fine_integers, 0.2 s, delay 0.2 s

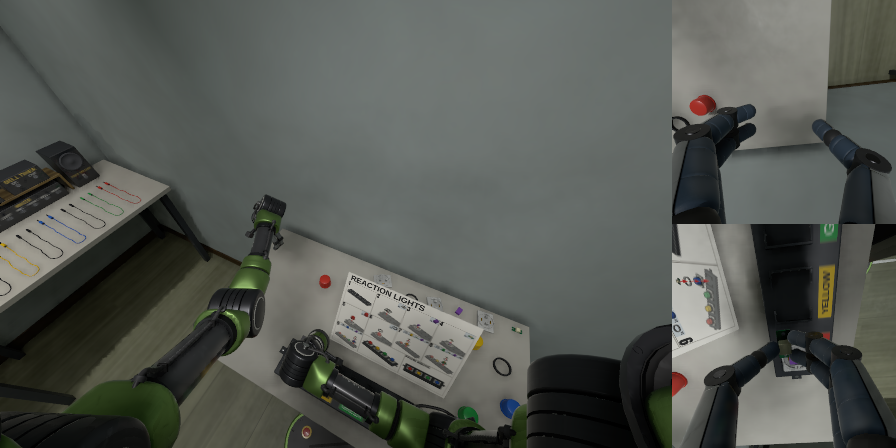R 320 40 116, 0 0 -100, -87 49 0, 9, tips 0 -13 145, 12 13 146, -12 13 146. L 729 221 205, 0 0 -100, 66 75 0, 62, tips 0 40 145, 12 -39 146, -12 -39 146. Base. Camera 117 -2 994, 65 -4 -76, -6 -100 0
32007,4025,11578,-15805,27143,-64,870,0,-1291,14465,1152,1265,14649,-1151,1312,14641,72887,22148,20541,-11058,-29403,-2,6173,0,4024,14549,1151,-3859,14631,-1152,-3860,14631,0,0,0

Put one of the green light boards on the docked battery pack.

31891,4013,11623,-15788,27119,-61,0,0,-958,14347,1151,934,14535,-1151,1047,14547,72748,22133,20624,-11060,-29412,-17,6204,0,4005,14494,1151,-3857,14628,-1152,-3858,14628,4144,1742,-18
